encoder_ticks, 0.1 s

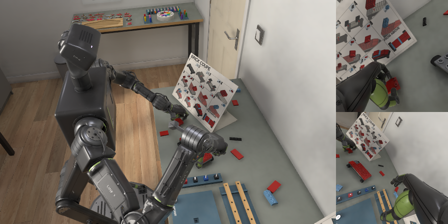R joints 55 60 -25 113 85 -90 2, 445 -267 325, 0 1 -100, 77 64 0, 84, tips 15 -3 124, 24 96 126, 6 97 126, -10 40 66, -22 39 59. L joints 23 46 -54 119 6 -86 81, 419 223 18, 3 1 -100, -92 -39 -3, 16, tips 17 -25 107, 18 -67 108, 7 -45 63, -10 -43 56, -22 -42 51. Torso joints 464. Base. Camera 260 -811 1061, 7 73 -68, 99 -14 -5
2677,2728,1769,3339,3016,1019,2075,84,15,-3,124,24,96,126,6,97,126,-10,40,66,-22,39,59,2307,2568,1431,3404,2117,1071,2972,16,17,-25,107,18,-67,108,7,-45,63,-10,-43,56,-22,-42,51,464,0,0,2048

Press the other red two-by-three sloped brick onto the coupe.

2677,2729,1769,3340,3016,1019,2076,85,15,-3,124,24,97,126,6,96,126,-10,40,66,-21,39,59,2308,2567,1431,3403,2117,1071,2971,0,18,-35,103,19,-56,103,7,-45,63,-11,-43,56,-22,-42,50,464,0,0,2048
